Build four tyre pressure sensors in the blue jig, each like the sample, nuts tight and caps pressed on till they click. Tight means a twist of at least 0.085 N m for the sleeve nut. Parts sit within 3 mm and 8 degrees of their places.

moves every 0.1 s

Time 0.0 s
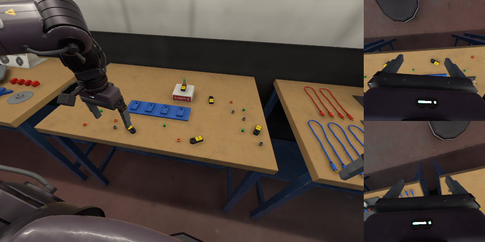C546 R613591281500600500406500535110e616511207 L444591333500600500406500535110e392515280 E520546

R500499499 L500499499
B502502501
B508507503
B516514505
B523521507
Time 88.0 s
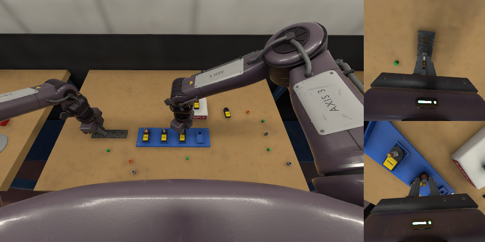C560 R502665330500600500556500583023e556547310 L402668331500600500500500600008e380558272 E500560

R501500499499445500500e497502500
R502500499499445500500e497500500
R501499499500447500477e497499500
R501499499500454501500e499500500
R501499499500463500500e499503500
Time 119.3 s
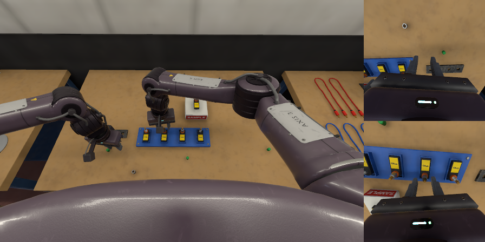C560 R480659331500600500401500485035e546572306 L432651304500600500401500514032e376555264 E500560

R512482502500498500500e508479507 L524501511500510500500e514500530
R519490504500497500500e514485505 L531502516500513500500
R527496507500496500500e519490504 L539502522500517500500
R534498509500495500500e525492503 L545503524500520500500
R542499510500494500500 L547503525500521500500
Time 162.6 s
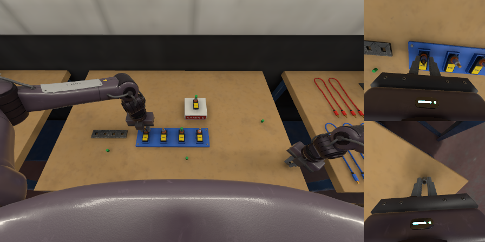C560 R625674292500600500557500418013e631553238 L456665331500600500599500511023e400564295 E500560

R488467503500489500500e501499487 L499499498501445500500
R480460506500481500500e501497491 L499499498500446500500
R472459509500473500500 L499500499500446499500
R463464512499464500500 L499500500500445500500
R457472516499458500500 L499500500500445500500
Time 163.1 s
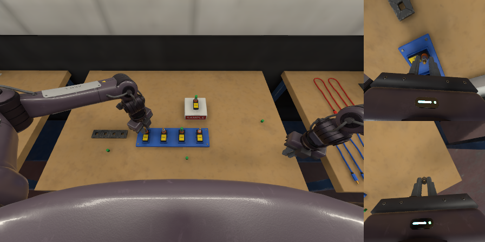C560 R611654298500600500589500455013e632553233 L456665331500600500541500591023e399569293 E500560

R453484517499454500500 L500500500500445500500
R451493517500452500500 L499499499500445500500
R450498517500452500500 L499499499500445500500e501499502
R450499517500452500500 L499499498500445500500
R450499517500452501500 L500498499500445500500e501501501
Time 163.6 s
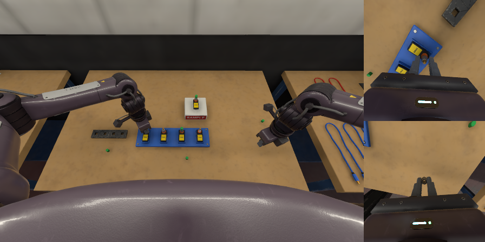C560 R584651308501600500590500544013e629551255 L456665331500600500441500581023e399571292 E500560

R451499517500452501500 L499500498500447500477e501497502
R451499517500452500500 L499500499500453500500
R451499517500452500500 L499499499500463500500
R450499517500452501500 L499499499500479500500
R451499517500452501500 L499499499500496500500
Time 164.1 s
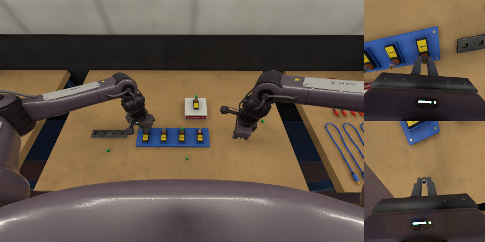C560 R557651318500600499519501598013e616550281 L456665331500600500404500528014e399572291 E500560

R452499517501452500500 L500500498500519500500
R452499517501453500500 L500500498501538500500
R453499517500455500500 L500500499500548499500e502490505
R456499516500457500500 L500500499500553500500
R464499513500463501500 L500500499500554500500
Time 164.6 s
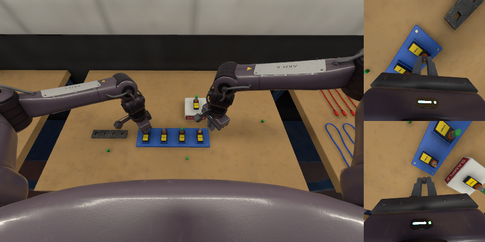C560 R532651327501600500438501578013e594548300 L456665330500600500453500588013e399569292 E500560

R471499510500470501500 L500500499500555500500
R480499507500479500500 L500500499500555500500
R488499504501487500500 L501500499501555500500e504489506
R495499501501494500500 L501500499501554500500
R499500499500498500500 L501500499501551501500
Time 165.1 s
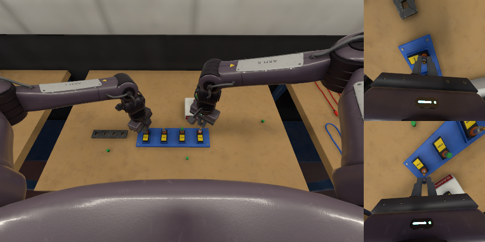C560 R524651331500600500418500557013e584547305 L456665331500600500552500586013e400564295 E500560

R500500499 L500500499500532500500
L500500499500511500500
hold
hold
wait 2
R502500499
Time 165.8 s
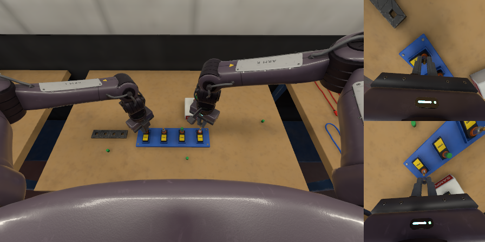C560 R524651331500600500418500557013e584547305 L456665330500600500567500574013e400562295 E500560

hold
hold
R501499499
hold
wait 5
R500503498 L501500499500524500500
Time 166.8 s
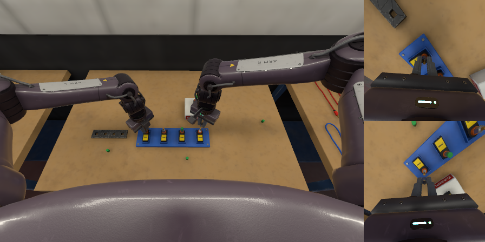C560 R524651331500600500418500557013e584547305 L456665330500600500567500574013e400562295 E500560

R500506498 L501500499500547500500e507490507
R500510498 L500500499500554500500
R500512499 L500500499500555500500
R500512499 L501500499500555500500
R500512499 L501500499500555500500
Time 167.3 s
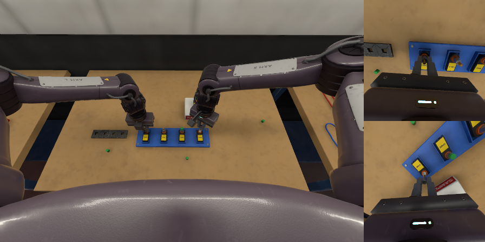C560 R524656330500600500418500557013e583550306 L456665330500600500599500486013e403557298 E500560

R500513499 L501500499500555500500e509487507
R500512499 L500500499500555500500
R501511499 L500500499500555500500
R501509499 L501500499500555500500
R500507499 L501500499500555500500
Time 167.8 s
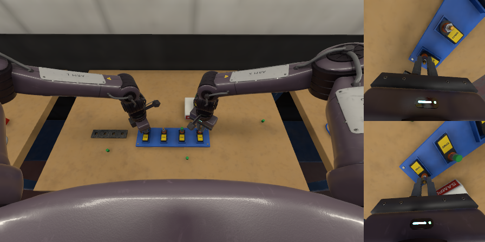C560 R524663330500600500418500557013e582554306 L456664330499600500538500407013e406549300 E500560

R500505499 L501500499500555499500e499506500
R500503499e498503500 L500500499500554499500e493514496
R500502499500503500500e496500501 L500500499500553500500
R500501499500521501500 L500500499500547500500
R501501498500541501500 L501500499500538500514
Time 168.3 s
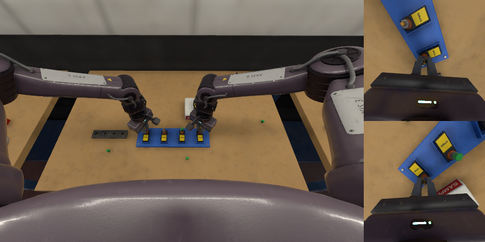C560 R524665331500600500426500568013e582556306 L456666331500600500443500418013e406550300 E500560

R501501498500551500500 L501500499500521500510
R500501498500554500500 L501500499500502500500
R500501498500555500500 L500500499500481500500
R500501498500556500500 L500500499500463500500
R500501498501556501500 L500499499500452500500
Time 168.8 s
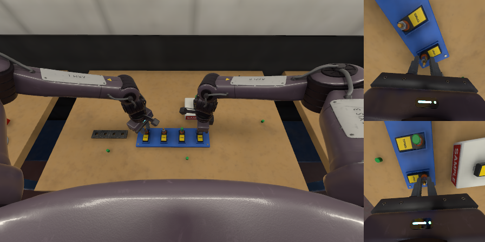C560 R524665330500600500518500598013e585564304 L456666331500600500452500413027e405551300 E500560

R500501498501556501500 L500499499500447500500
R500501498500555500500 L500499499500445500500
R500501499500555500500 L500499499500445500500
R500501499500556500500e500509498 L500500499500445500500
R500501499500556501500e498502501 L500500499501445500500
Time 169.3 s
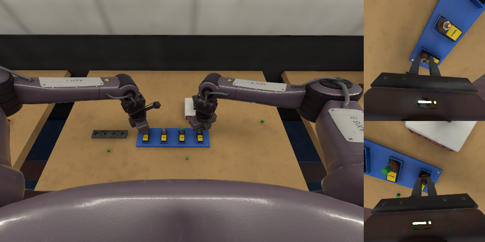C560 R524665330500600500594500534013e586570301 L456665331500600500550500414023e402558297 E500560

R499501499500555500500e498501501 L501499499500445500500
R499501499500556500500e497500501 L501499500500445500500
R499501499501556500500e498502500 L500500500500445500500
R500501499501555501500e500500500 L500500499500446500500
R500501499500556501500e499501500 L501499498500446500500
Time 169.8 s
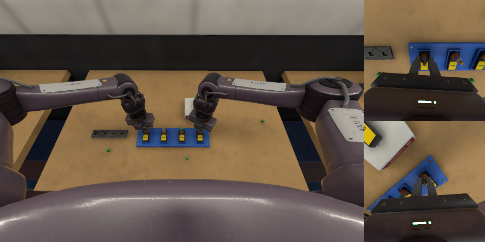C560 R524665330500600500576500435013e586570302 L456665331500600500600500500023e400564294 E500560

R500501499500556501500e497501501 L500499499500445500500
R499501499500555500500 L500500500500445500500
R499501499500555500500e497501501 L500500499500445500500
R500501499500556501500e498500501 L500499499500445500500
R500501499500556501500e498499501 L500499499500445500500
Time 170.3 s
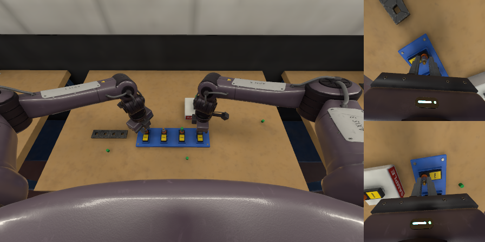C560 R524665330500600500482500402013e586570301 L456665330500600500550500587023e399570292 E500560

R500501499500556501500 L501499499500445500500
R500502499500555500500e498500501 L501500499500446500500e503505500
R500502499500555501500 L500500499500446500500e503497504
R500501499500555501500e500501500 L500499499500445500500
R500501499500553501500e498500501 L501499499500445500500e502502501
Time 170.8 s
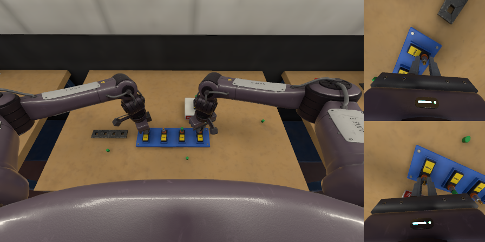C560 R524665331500600500406500466013e586570301 L456665331500600500450500587023e399571292 E500560

R500502499500546500515 L500500499500446500477e502499502
R500502499500527500510 L500499500500453500500
R500501499500505501500 L501499499500463500500e502501501
R500501499500482501500 L501500499500479500500
R500501498500463500500 L500499499500497500500e501495503
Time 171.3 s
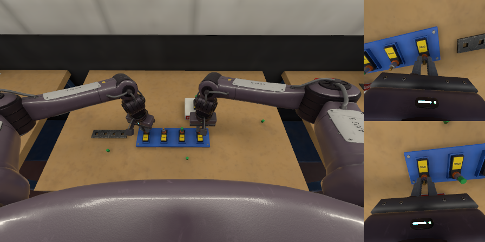C560 R524665331500600500400500496021e586571301 L456665331499600500404499529014e399572292 E500560

R500500498500452500500 L500499499500519499500e501492504
R500499498500451500500 L500499499500534500500
R500499499500469500500 L500499499500525500500
R501499499500489500500
R501499499
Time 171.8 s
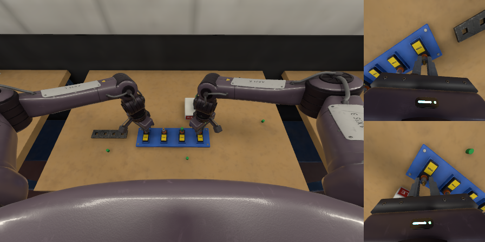C560 R524665330500600500423500437023e585567302 L456665330500600499419500559013e399568292 E500560

hold
R500499499500497501500 L501499499501504500500
R500499499500477501500e497492503 L501499499501523500500
R501499499500456500500 L501499499500544500500
R501499499500447500500 L501499499500553500500
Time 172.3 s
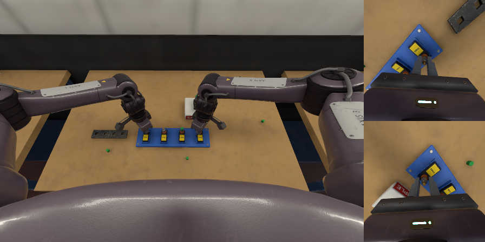C560 R524665330500600500449500414023e585564303 L456665330500600500444500583013e400567293 E500560

R501500498500446500500e493486505 L501500499500555500500e503489506
R501500498500445500500 L501499499500555500500
R501499499500445500500 L501499499500555500500
R501499499500445500500 L501499499501555500500
R500499499500445500500e491484504 L501499499501555500500e505488506
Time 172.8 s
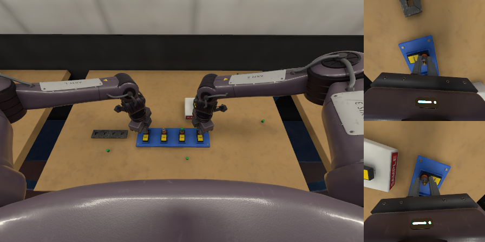C560 R524665330500600499548499412023e582557306 L456665330500600500544500590013e401562295 E500560

R500499499500445500500 L501499499500555500500
R501499499500445500500 L501500499500555500500
R502499499500446501500e490484503 L501500499500555500500
R501499499500446501500 L501499498500554500500
R501499499500445500500e494493502 L501500498500554500500e506487505
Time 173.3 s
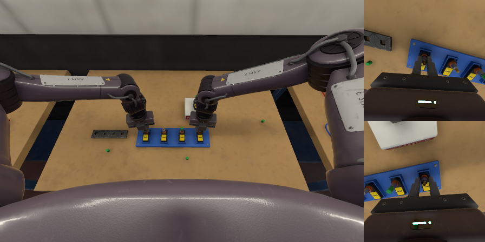C560 R524665330500600500600500498023e577548308 L456665330499600500600501507013e404555298 E500560

R500499498500445500500e501503501 L500500499500555499500
R500499499500445500500e499502501 L501500499500555500500e505493504
R501499499500445500500e498499501 L501500498500555500500e504499503
R501499499500445500500e500502500 L500499498500555500500e501503500
R501499499500446500500e500501500 L500500499500555500500
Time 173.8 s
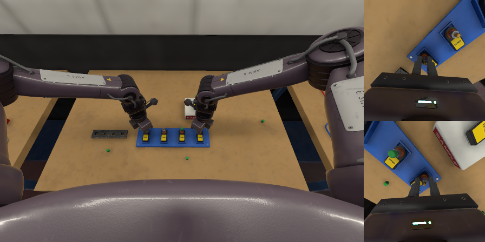C560 R524665330500600500552500586023e577548307 L456665330500600500556500417013e405552299 E500560

R501500498500446500500e498500501 L500500499500555500500e502501502
R500499499500446500477e500502501 L500500499500555500500e503502502
R500499500500453500500 L500500499500555500500e502503501
R501500498500463500500e497500501 L500500499500554500500
R500499499500479500500e501503500 L500500499500547500500e506495504
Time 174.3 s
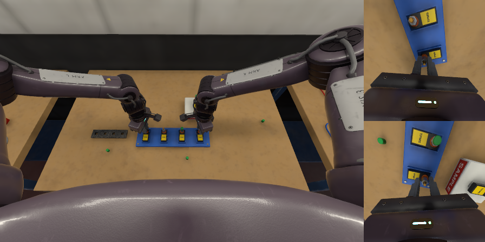C560 R524666330500600500464500593023e577548308 L456666331500600500457500410013e406551300 E500560

R500499500500497500500 L500500499500538500515
R501500498500518500500 L500499499500521501510
R500498500500537500500 L500500499500502501500
R500500499500548500500 L500500499500480500500
R500500499500553500500 L500500499500463500500
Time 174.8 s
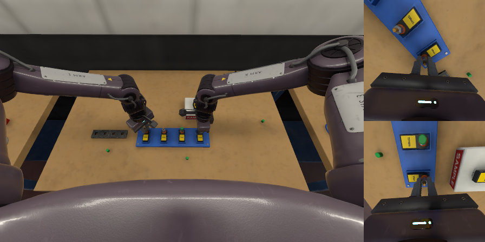C560 R524665330500600500506500600013e579552307 L456665330500600500438500421023e406550300 E500560

R500500499500555500500 L500499499500452500500
R501500498500555500500 L501499499501447500500
R500500498501555500500 L500499499501445500500
R500500498501555500500 L500499498500445500500e498509498
R500500498500554501500 L500499499500445500500
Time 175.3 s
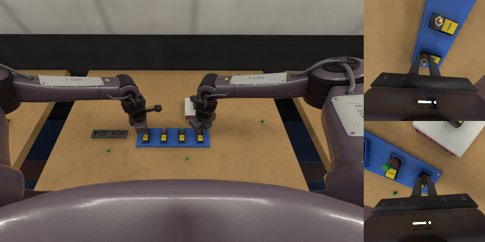C560 R524665330501600500589499545013e584561304 L456665330500600500531500405023e403556297 E500560

R500500498500554501500 L501499499500445500500
R500500498500555500500 L501499499500445500500
R499500498500555500500 L500499499500446500500
R499500499500555501500e500511497 L499499499500446500500
R499500499500555501500 L500500498500445500500
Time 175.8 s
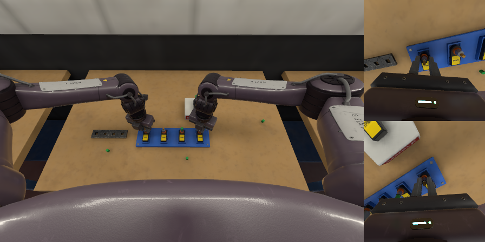C560 R524665330501600501584500445013e586568302 L456665330500600500598500479023e400562295 E500560

R499500499500555501500e499506499 L501500499500445500500
R499500499500555501500e499502500 L500499499500445500500
R499500499500555501500e498500501 L500499499500445500500
R499500499500555501500e499501500 L500500499500445500500
R499500499500555501500e498500501 L500500499500445500500
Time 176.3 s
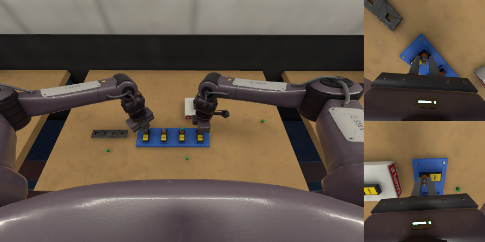C560 R524665330500600500494500400013e586570301 L456665330500600500567500574023e399568293 E500560

R499500499500555501500e498500501 L500499499500445500500
R499500499500554500500e498499501 L500499499500445500500
R499500499501554500500e498502500 L500499499500445500500
R499500500501555501500e499503499 L500500499500446500500e503500503
R499500500500552501500e500500500 L500500499500449500500
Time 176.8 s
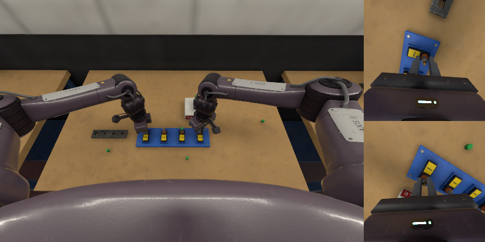C560 R524665330501600500411501454013e586570301 L456665330500600500469500595023e399572291 E500560

R500500500500532501500 L501499500500468500500
hold
L500499499500499500500
R499500500501500500500
hold
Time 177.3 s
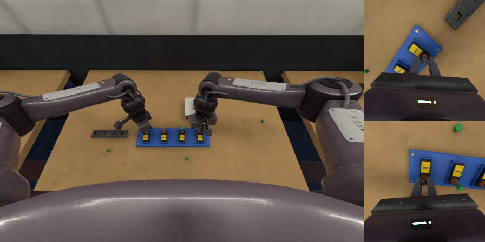C560 R524665330500600500402500481013e586570302 L456665331500600500444500583023e399572291 E500560

hold
R500500500
hold
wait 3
R500500500500516501500 L500500499500477500500e502499502
R500500500500529501515 L500500499500455500477e502497503
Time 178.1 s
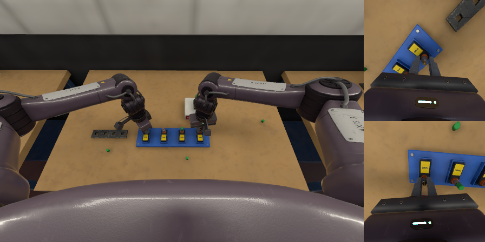C560 R524665330500600499400500491013e586571301 L456665331500600500433500574023e399572291 E500560

R500500500501520500510 L500499499500453500500
R500500499501502500500 L500499499500463500500
R500500499501480500500e497494503 L500499499500479500500
R500500499500463500500 L500499499500496500500
R500499499500453500500 L500500499500519500500
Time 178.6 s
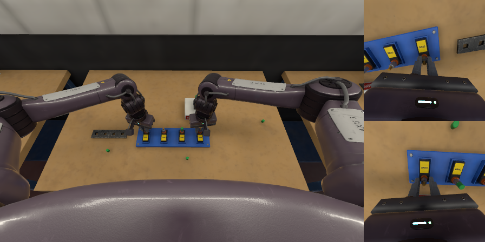C560 R524665330500600500402500479023e586570301 L456665330500600500404500529013e399573291 E500560

R501499499500447500500e497487505 L500500499500538500500
R501499499500445500500 L500500499500548500500e503490506
R500499499500445500500 L500500499500552500500
R500499499500445500500 L500500499501554500500
R500499499500445500500 L500500499501555501500
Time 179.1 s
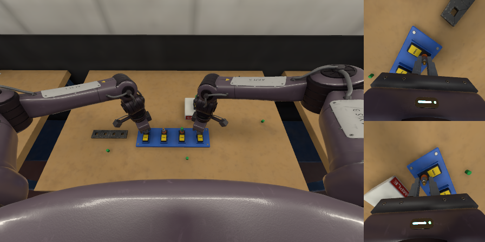C560 R524665330500600500468500405023e584563304 L456666331501600500462500593013e399569292 E500560

R501499499500445500500e493486505 L500500499500555501500
R501500499500445500500 L500500499500555500500
R500499499500446500500 L500500499500555500500e502488505
R500499498500446500500 L500500499501555500500
R501499499500445500500e489484505 L500500499501555500500
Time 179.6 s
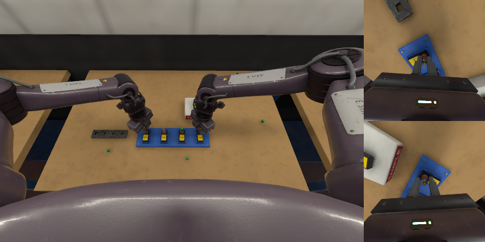C560 R524665330500600500565500424023e581555306 L456665331500600500561500579013e400563295 E500560

R500499499500445500500 L500500499500555500500
R500499499500445500500 L500500499500555501500e507488507
R501500499500445500500 L500500499500555501500
R501500499500446500500e494493502 L500500499501555500500
R500499499500446500500e498499501 L500500499500555500500
